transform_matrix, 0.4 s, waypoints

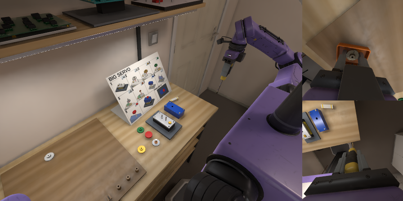R 319 -320 1140, 0 0 -100, 2 -100 0, 30. L 377 604 885, 0 -1 -100, 78 -63 1, 38. Base. Camera 108 388 1523, 54 -49 -68, -67 -75 1
right matrix: 1.000 0.020 0.001 0.319 0.020 -1.000 0.000 -0.320 0.001 0.000 -1.000 1.140; gripper: 0.030
left matrix: 0.631 0.776 0.003 0.377 0.776 -0.631 -0.006 0.604 -0.003 0.006 -1.000 0.885; gripper: 0.038
base: 0.000 0.000 0.000

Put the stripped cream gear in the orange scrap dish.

right matrix: 1.000 0.020 0.000 0.319 0.020 -1.000 0.000 -0.319 0.000 0.000 -1.000 1.140; gripper: 0.020
left matrix: 0.630 0.776 0.003 0.377 0.776 -0.630 -0.008 0.604 -0.004 0.007 -1.000 0.884; gripper: 0.053
base: 0.000 0.000 -0.001
